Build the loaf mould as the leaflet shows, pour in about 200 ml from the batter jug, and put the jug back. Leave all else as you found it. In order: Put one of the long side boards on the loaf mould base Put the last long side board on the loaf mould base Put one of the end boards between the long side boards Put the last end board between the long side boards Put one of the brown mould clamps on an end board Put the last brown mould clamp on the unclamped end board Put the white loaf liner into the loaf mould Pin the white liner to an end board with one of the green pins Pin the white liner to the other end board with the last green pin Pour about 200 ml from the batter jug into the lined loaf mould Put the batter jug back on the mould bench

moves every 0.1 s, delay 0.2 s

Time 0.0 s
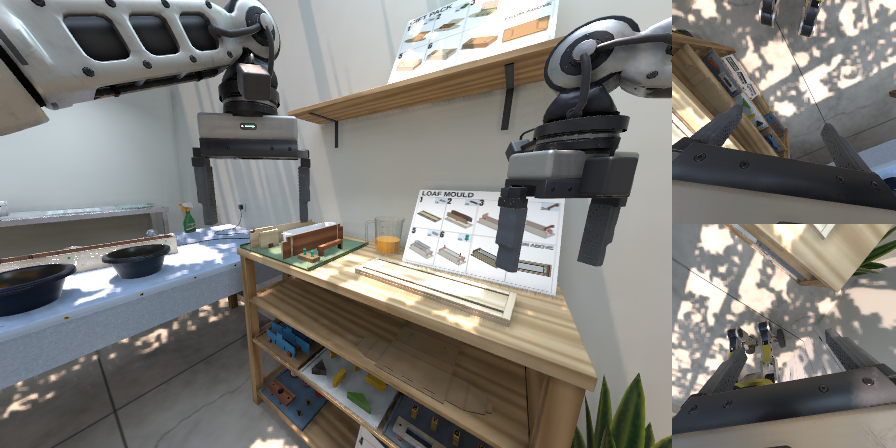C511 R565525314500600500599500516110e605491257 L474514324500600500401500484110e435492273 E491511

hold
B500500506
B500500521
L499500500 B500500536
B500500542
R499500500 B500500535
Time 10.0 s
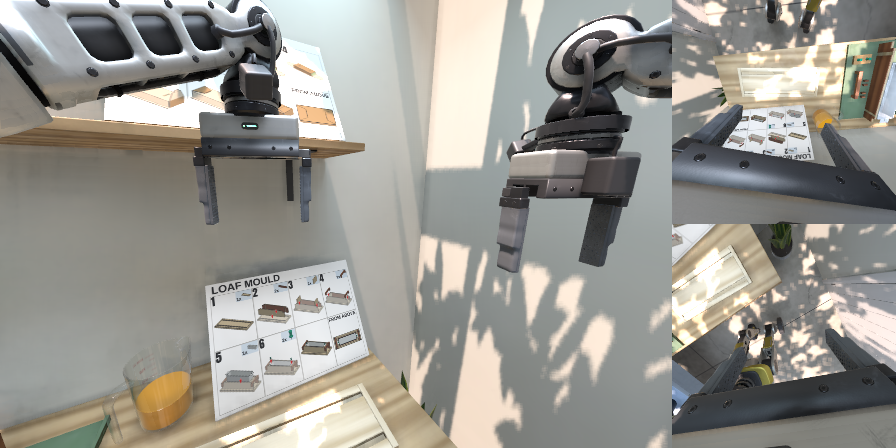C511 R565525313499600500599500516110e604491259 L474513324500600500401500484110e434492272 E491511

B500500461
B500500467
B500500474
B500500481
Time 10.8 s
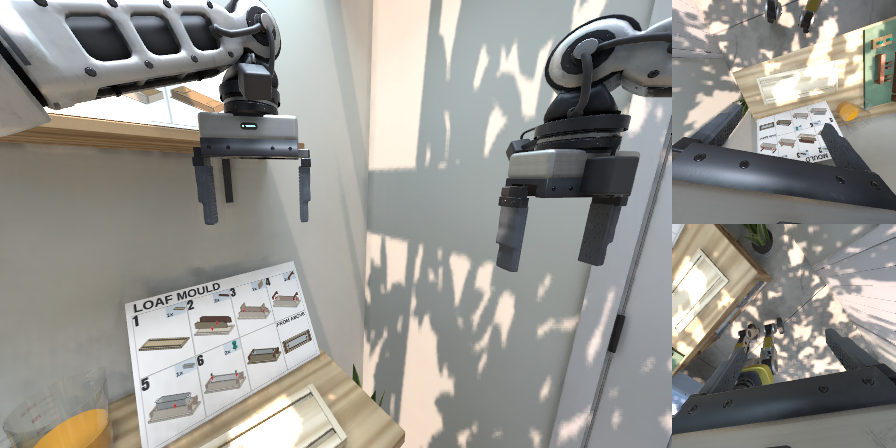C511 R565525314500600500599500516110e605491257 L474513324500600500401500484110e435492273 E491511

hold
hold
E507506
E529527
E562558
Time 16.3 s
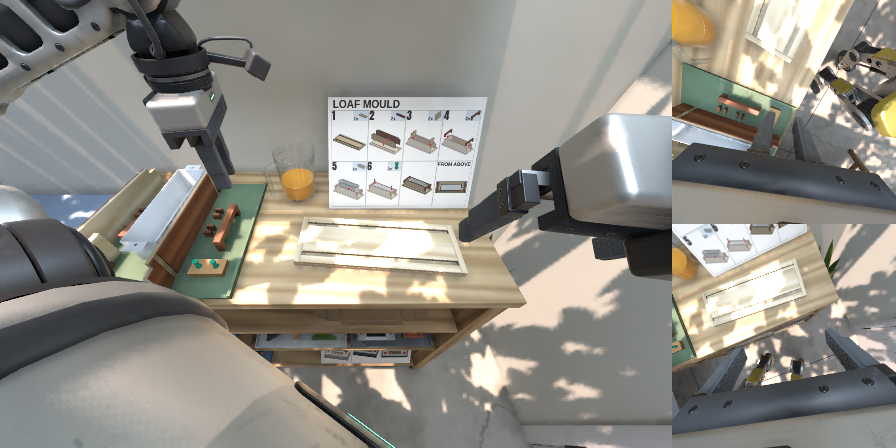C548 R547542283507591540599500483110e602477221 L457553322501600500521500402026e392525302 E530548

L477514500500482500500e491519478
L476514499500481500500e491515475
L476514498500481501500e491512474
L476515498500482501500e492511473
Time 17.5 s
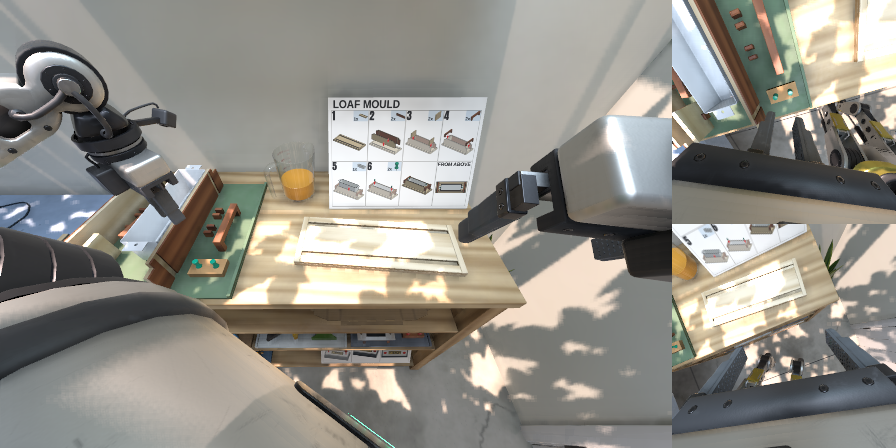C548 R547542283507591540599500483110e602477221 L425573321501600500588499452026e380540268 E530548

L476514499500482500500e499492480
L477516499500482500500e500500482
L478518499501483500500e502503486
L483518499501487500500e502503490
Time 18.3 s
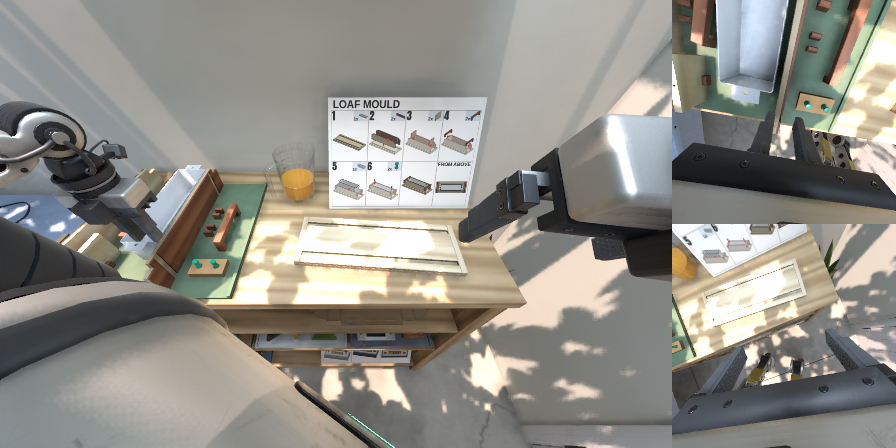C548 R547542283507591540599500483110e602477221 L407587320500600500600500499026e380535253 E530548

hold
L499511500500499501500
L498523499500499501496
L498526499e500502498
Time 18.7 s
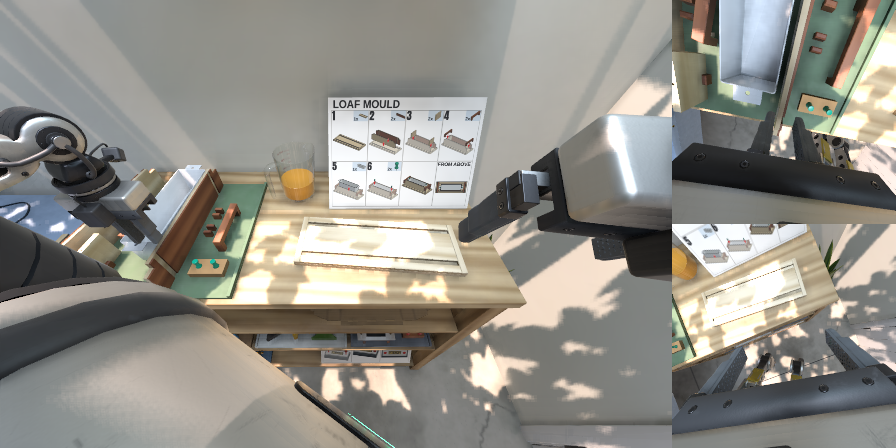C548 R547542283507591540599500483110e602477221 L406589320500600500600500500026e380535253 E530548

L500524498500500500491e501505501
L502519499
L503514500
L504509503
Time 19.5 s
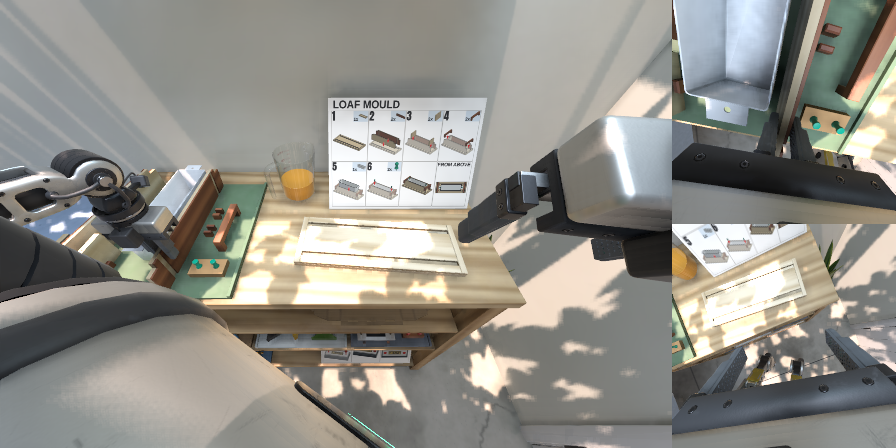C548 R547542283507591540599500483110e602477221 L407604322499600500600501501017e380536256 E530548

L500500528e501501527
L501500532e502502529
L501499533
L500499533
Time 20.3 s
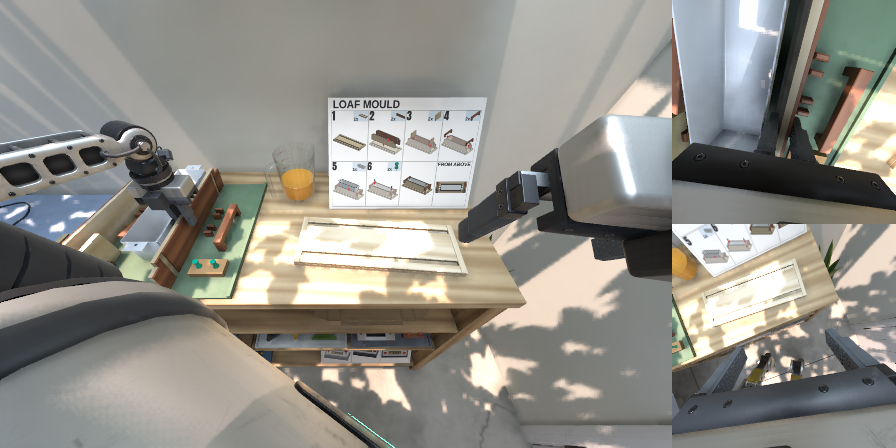C548 R547542283507591540599500483110e602477221 L407603347499600500600501501017e382534279 E530548

L500500504
hold
L499500500501500500483
L500500500
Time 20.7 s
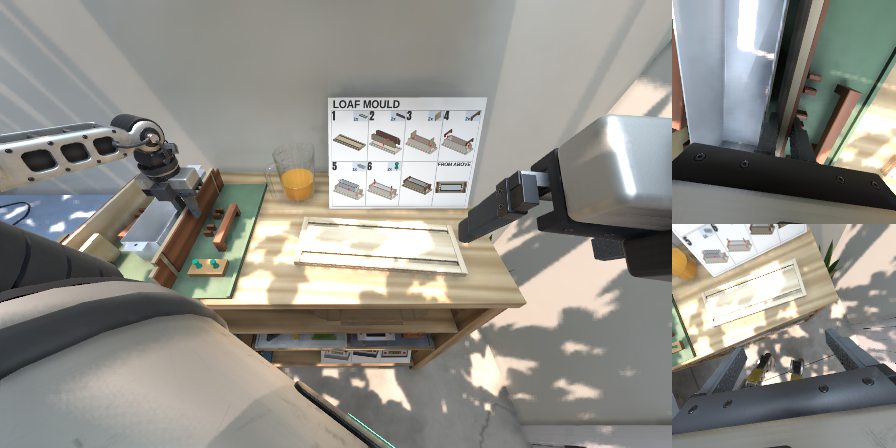C548 R547542283507591540599500483110e602477221 L408603352499600500600501501017e384533286 E530548

hold
hold
L500499500
L500492500
L499485500
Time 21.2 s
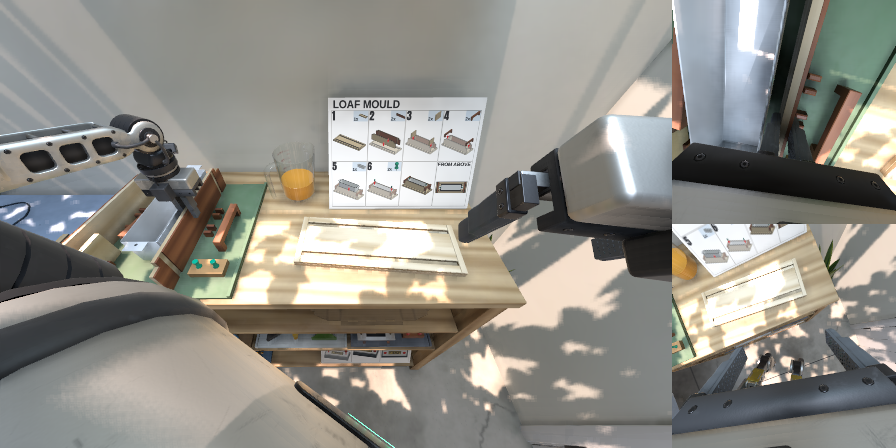C548 R547542283507591540599500483110e602477221 L408603352499600500600501501012e384533285 E530548

L499482500
L499484500e500504499
L500490500
hold
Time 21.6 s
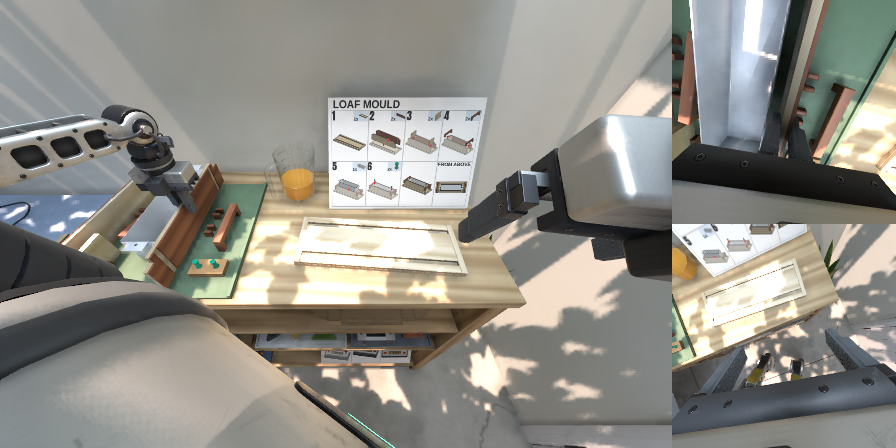C548 R547542283507591540599500483110e602477221 L407598352499600500600501501012e383533284 E530548

hold
hold
L499487500
L499473499
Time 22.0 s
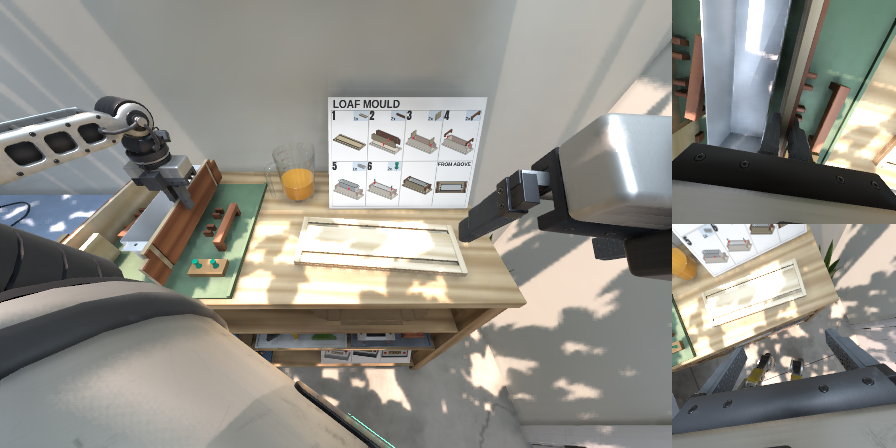C548 R547542283507591540599500483110e602477221 L407596352499600500600501501012e383534284 E530548

L501461499
L504455500500502500500
L514456500499506500500
L526461499499510500500
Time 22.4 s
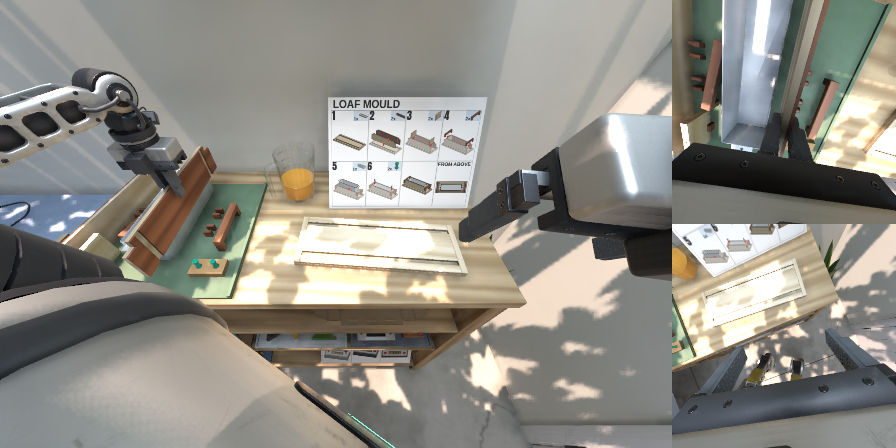C548 R547542283507591540598500483110e602477221 L407583352500600500600500501012e383534283 E530548

L539470500500513501500
L548478501500516500500
L551483500499518500500
L551485499499519500500
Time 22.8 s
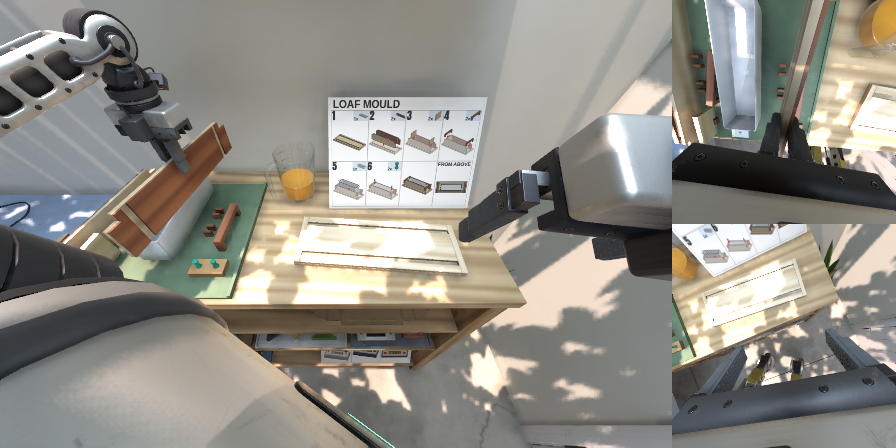C548 R547542283507591540598500483110e602477221 L418569352499600500599501487012e385531290 E530548

L551487499500519500500
L550489499500518499500
L548493498499518499500e522486525
L547497498499518500500
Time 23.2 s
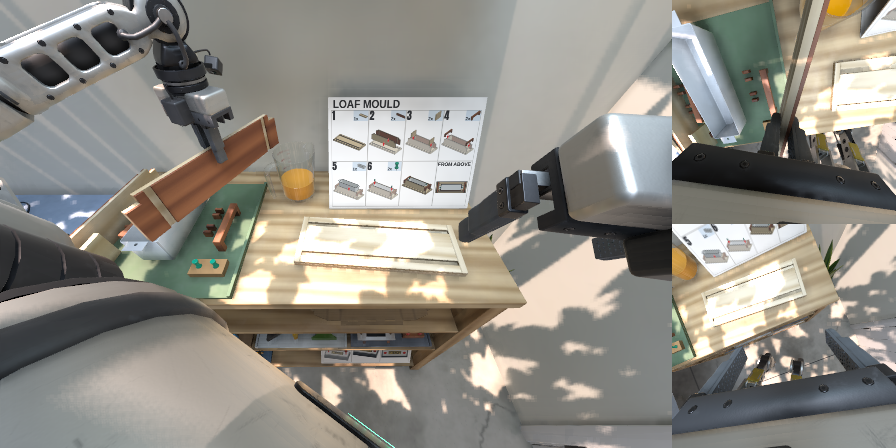C548 R547542283507591540598500483110e602477221 L443561351498600500590501456012e392526302 E530548

L547500499500518500500
L548505499500519500500
L548508500500519500500
L548510500500518500500
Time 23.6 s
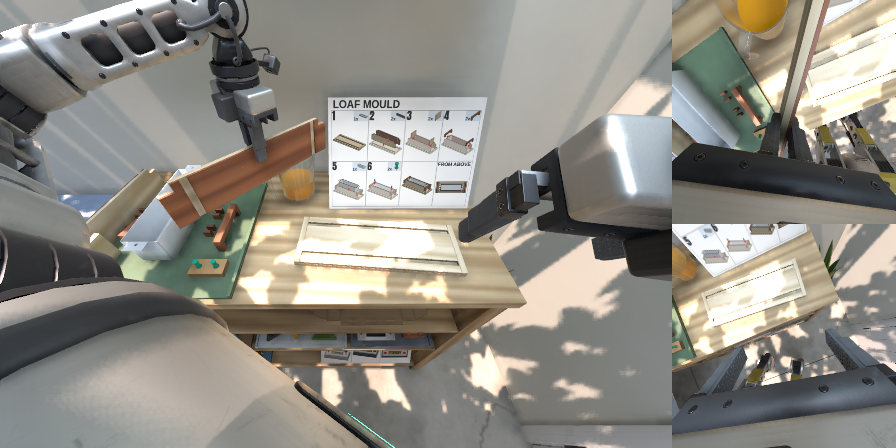C548 R547542283507591540598500483110e602477221 L464561350498600499574501433012e403521314 E530548

L547514500500518499500
L546518500500518499500
L544523500500518500500
L544526500500518500500e539503516
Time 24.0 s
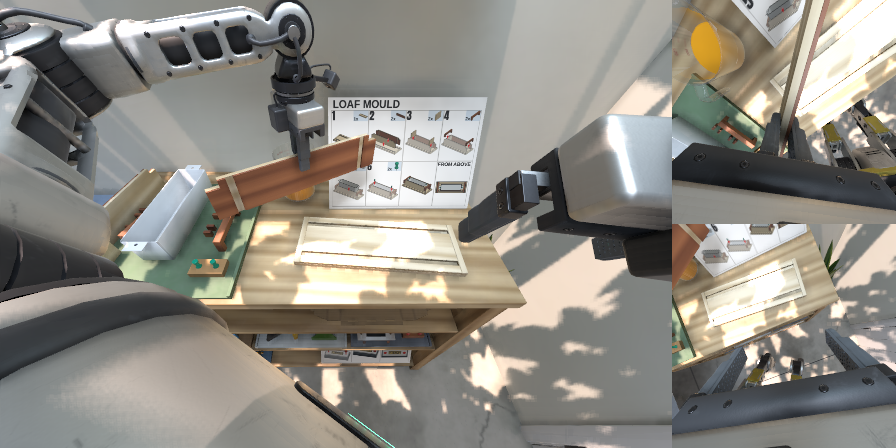C548 R547542283507591540598500483110e601477221 L486567350498600499552500414012e417518325 E530548

L544527500500518500500e541505514
L544527500500518500500e541506511
L544528500500518500500
L544527500500518500500
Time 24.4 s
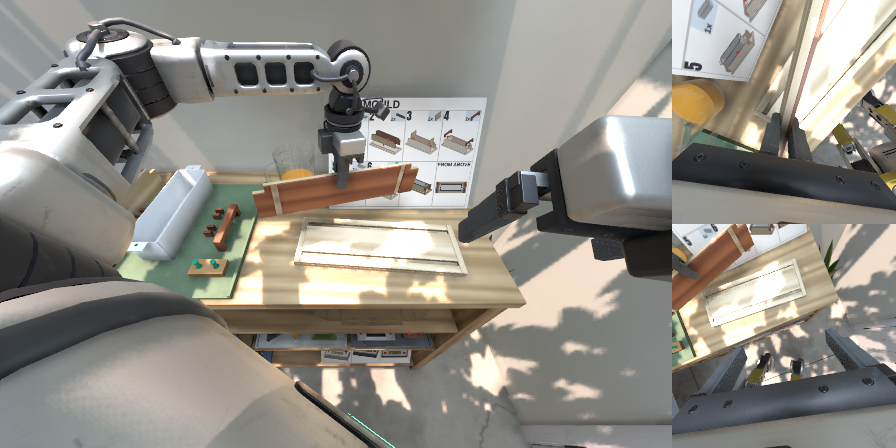C548 R547542283507591540598500483110e602477221 L506579350497600499526500403012e435520332 E530548

L538526500500516500500
L530525501501514500500
L521522501501510499500
L513517501500506499500
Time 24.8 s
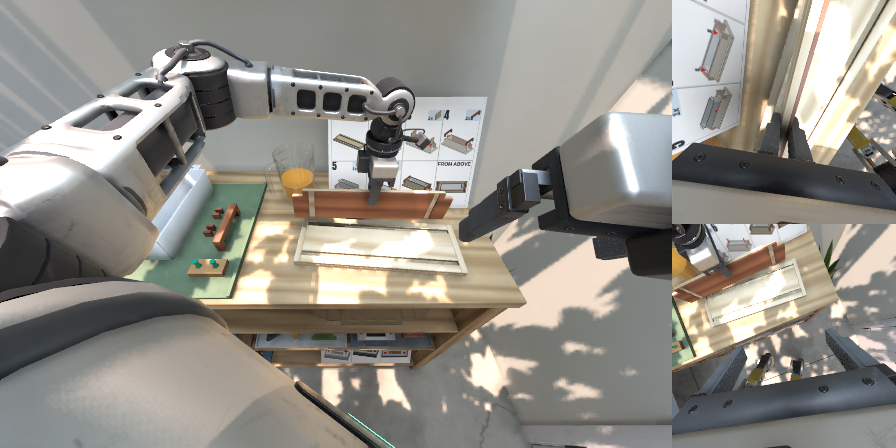C548 R547542283507591540598500483110e601477221 L523590350496600499500499400012e454525335 E530548

L505510501
hold
hold
hold
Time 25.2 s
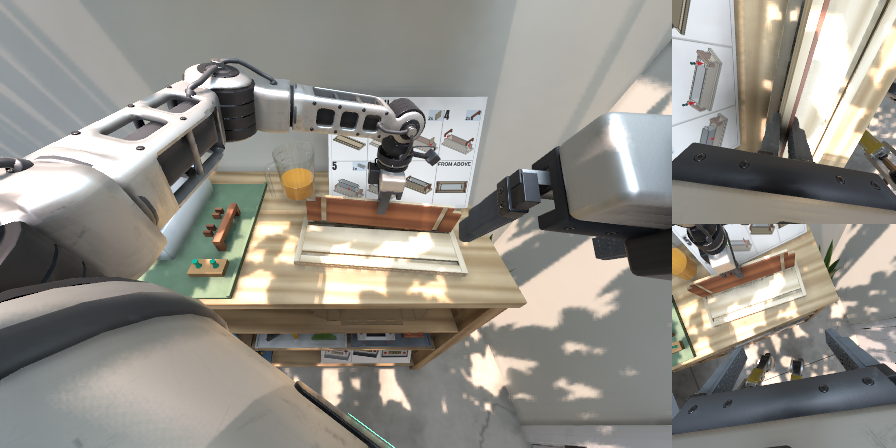C548 R547542283507591540599500483110e601477221 L529597350497600500492499400012e461529334 E530548

hold
L498500502501500500500
L497502504502500500500
L498503502
L499504499
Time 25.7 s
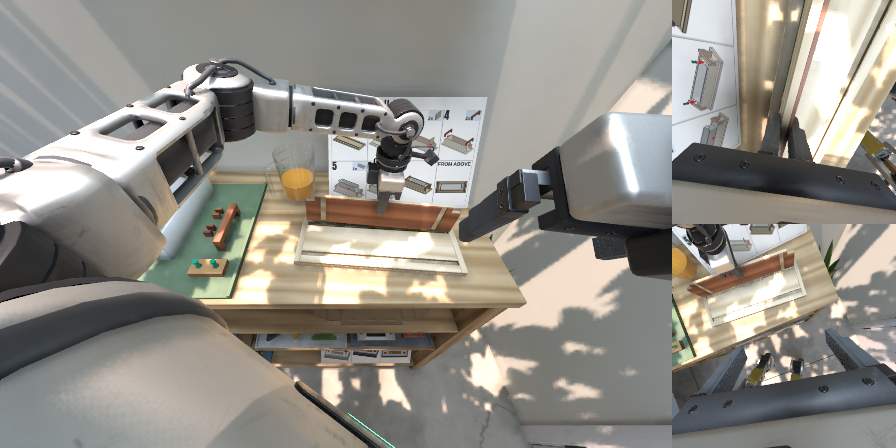C548 R547542283507591540599500483110e601477221 L528597351497600501492501400012e461529334 E530548

L500503497
L500501497
L500501497
L501501498
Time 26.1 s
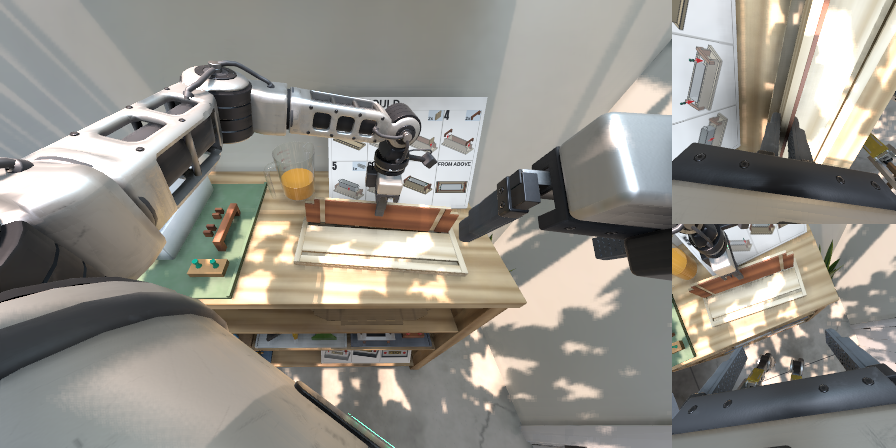C548 R547542283507591540599500483110e602477221 L528599350497600502492501400012e460530334 E530548

L501502499
L501502501
L502502501
L502502501500500499500
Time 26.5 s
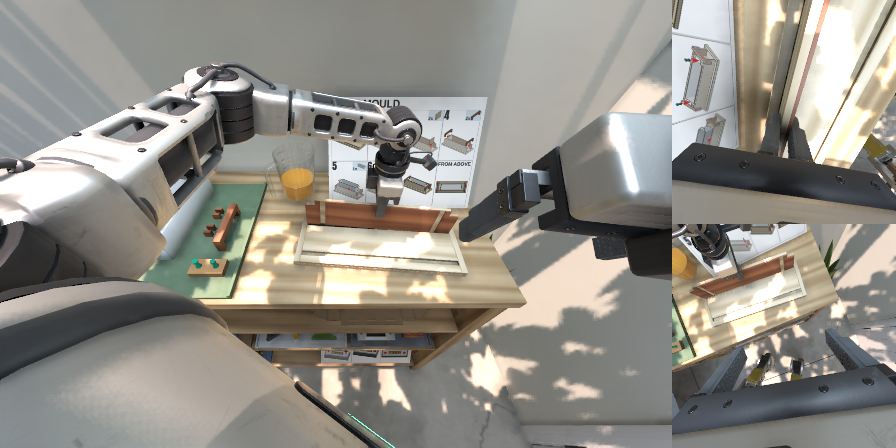C548 R547542283507591540599500483110e602477221 L528600350497600502492502400012e460530334 E530548

L501503500500500498500
L500504500500499497500
L500504500
L500502501500500499500
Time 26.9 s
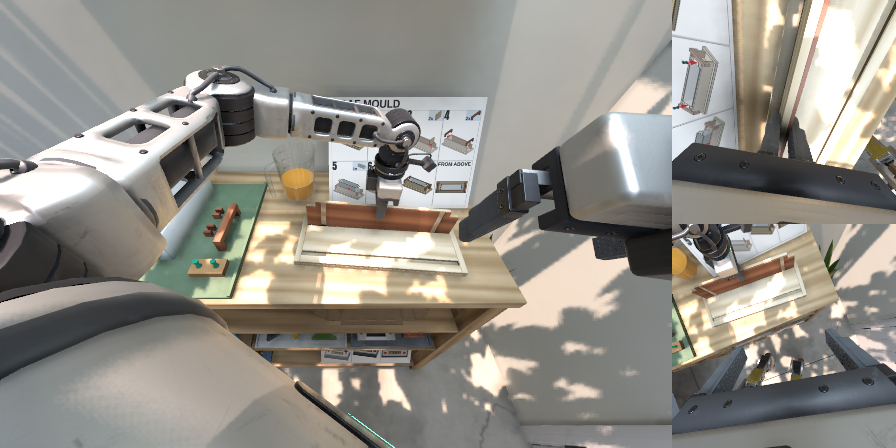C548 R547542283507591540599500483110e602477221 L528601350498600501492501400012e460531334 E530548

hold
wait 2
L501499500
L500499500500500500515
hold
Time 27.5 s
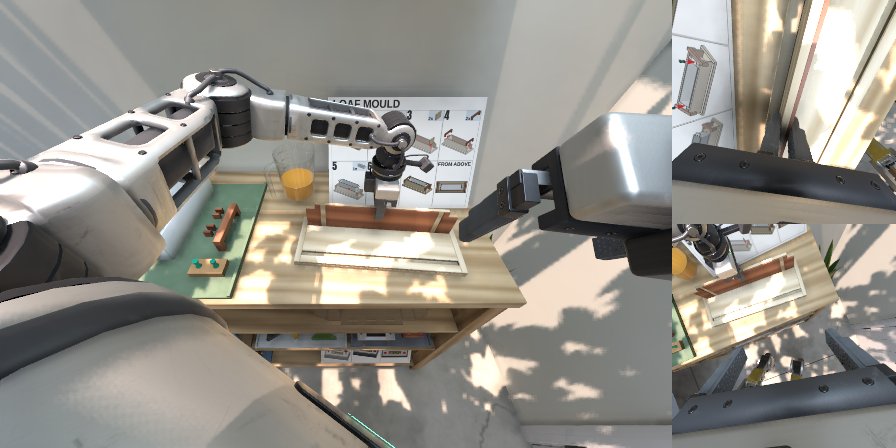C548 R547542283507591540599500483110e602477221 L528602350500600501492501400012e459532335 E530548

L500499500
hold
L500498500
L499488500
L498478500500499500500
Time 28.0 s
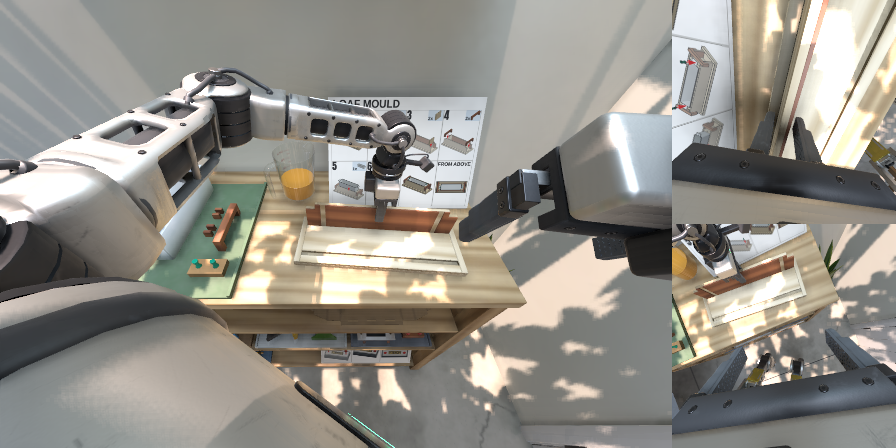C548 R547542283507591540599500483110e602477221 L528602350500600501492501400027e459531335 E530548

L491474500500497500500
L482475500500495500503
L469479500500492500500
L458483500500489500500
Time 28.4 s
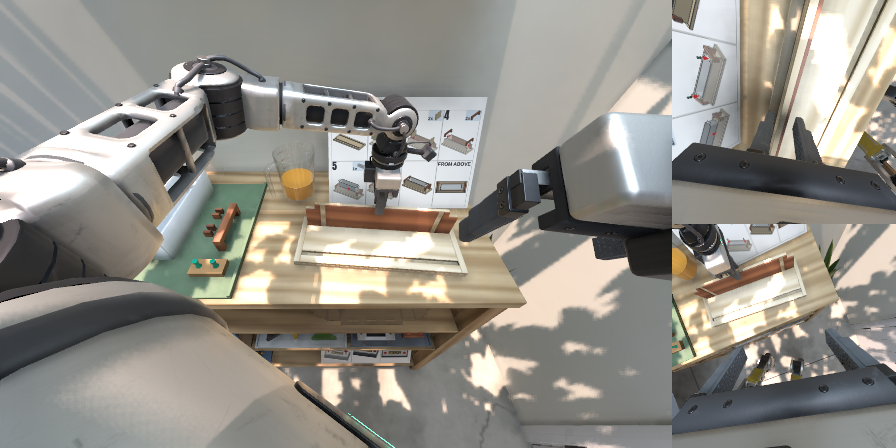C548 R547542283507591540599500483110e601477221 L526594350500600501494501400027e456528335 E530548

L451485500500487500500
L448486500500486501500e451492489
L447486500499486501500e451492485
L447486500499486500500
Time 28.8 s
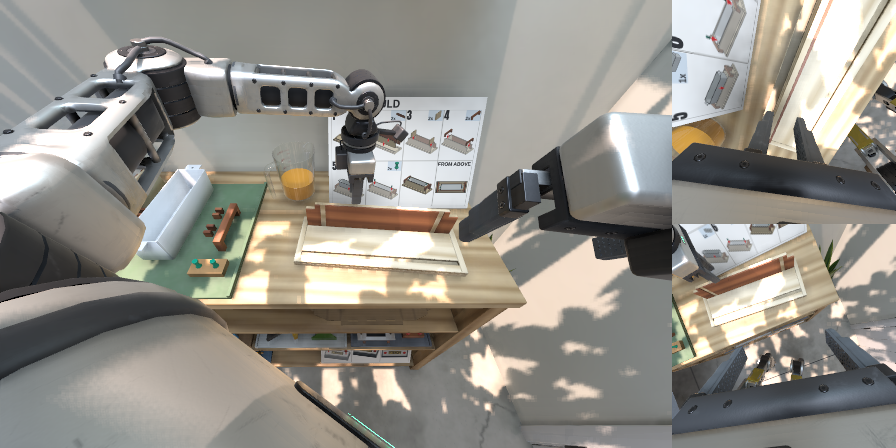C548 R547542283507591540599500483110e602477221 L509585350501600502510502400030e439524333 E530548

L447487501500486500500
L447487501500486501500
L448488502499486501500
L448488502499486500500
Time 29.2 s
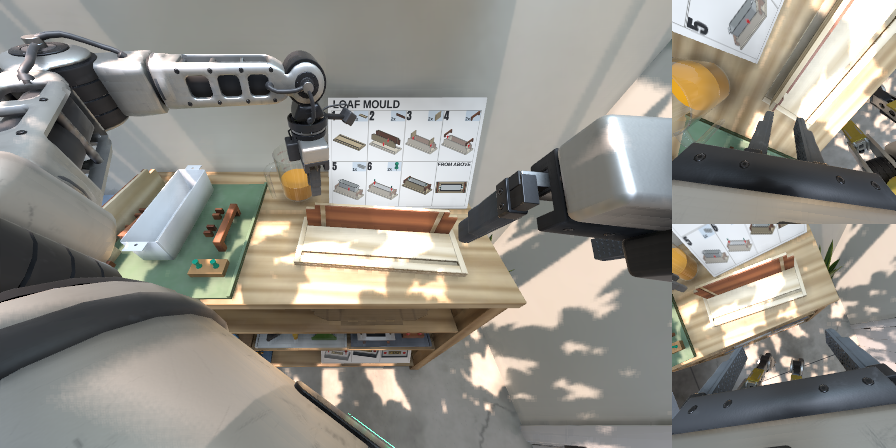C548 R547542283507591540599500483110e602477221 L485579350500600502531501405030e417522325 E530548

L448490501500486500500
L447492500500486501500
L446494499499486501500
L446496499500486500500
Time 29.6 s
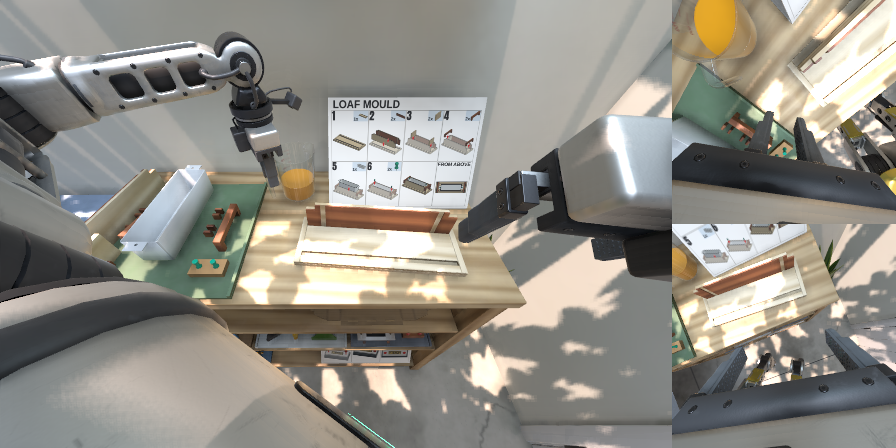C548 R547542283507591540599500483110e602477221 L462574351500600501551501414030e401525313 E530548

L445498500500485500500
L445500501500485501500
L447501501500486501500e488510473
L447501502500486500500
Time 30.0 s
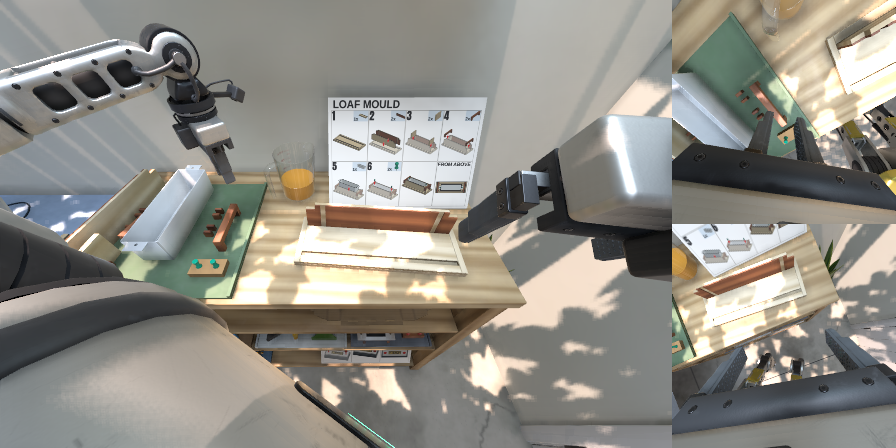C548 R547542283507591540599500483110e602477221 L438572351500600501569501427030e389528298 E530548

L446502502500486500500
L445503500499486501500
L446505499499486501500
L446506500500486500500e496505486
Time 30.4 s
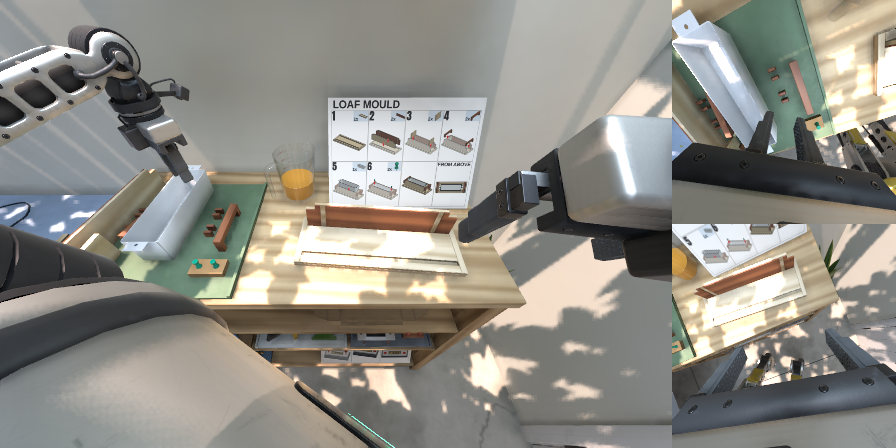C548 R547542283507591540599500483110e602477221 L417573352500600501581500442030e384532287 E530548

L446506501501486500500e497504489
L446506501501486501500e499504495
L446506501500487501500
L445507501500487500500
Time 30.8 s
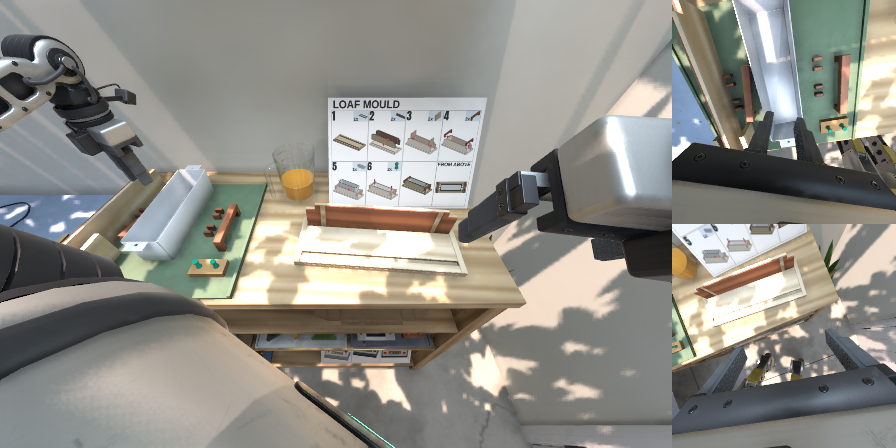C548 R547542283507591540599500483110e602477221 L390575351500600500593500463030e382534281 E530548

L447508500500487501500
L453510500500488501500
L466512501500491501500
L479512501500494501500
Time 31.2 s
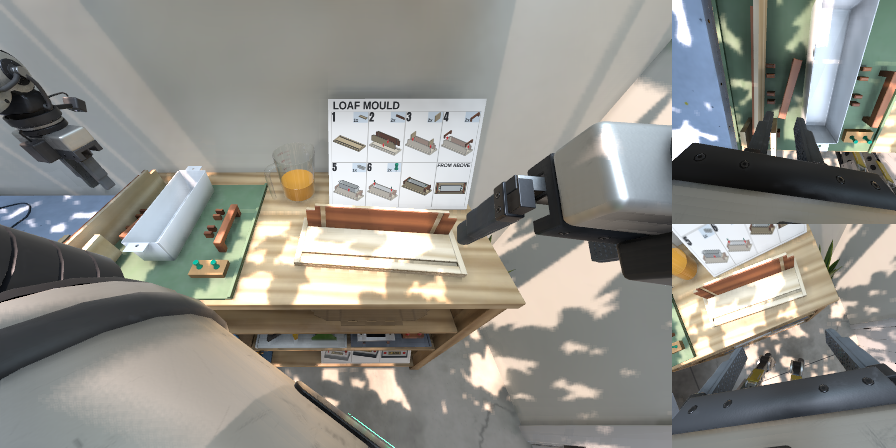C548 R547543283507591540599500483110e602477221 L366579351500600500599500483030e382534282 E530548

L490507502501497501500
hold
hold
hold
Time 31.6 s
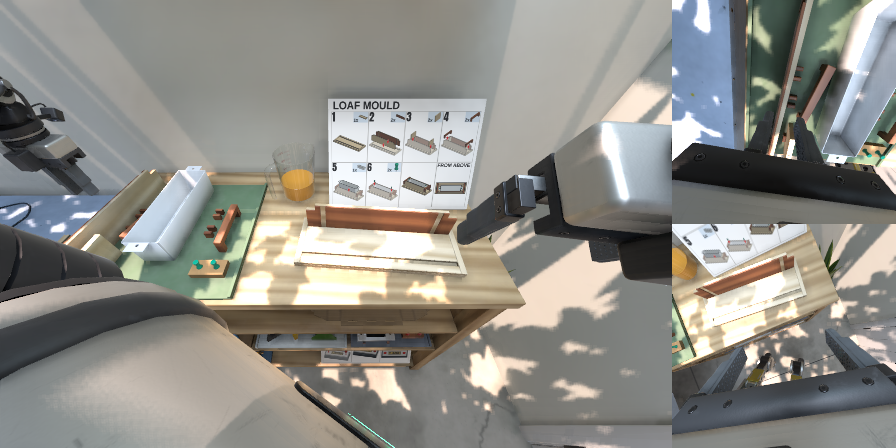C548 R547543283507591540599500483110e602477221 L355584351500600500600500493030e383533285 E530548

L500511501e500504501
L500523501e500505502
L500529501e500504504
L500529501
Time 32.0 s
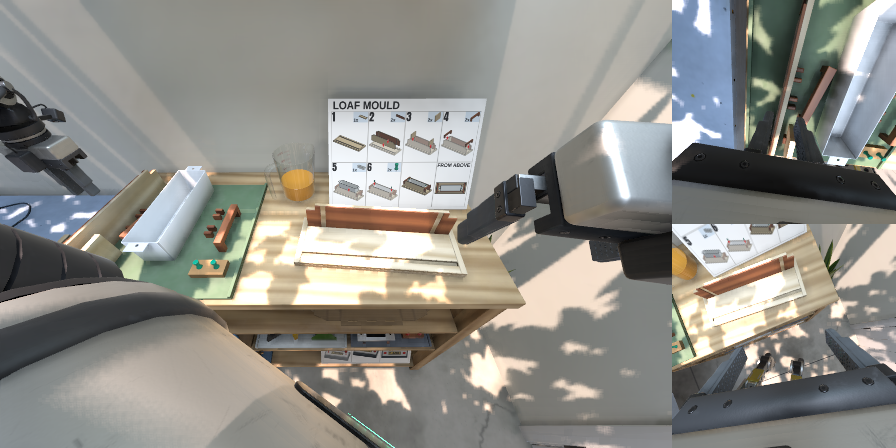C548 R547542283507591540599500483110e601477221 L355585352500600500600500493030e383533285 E530548

L500528501500500500500
L500526501
L500523500
L499519500
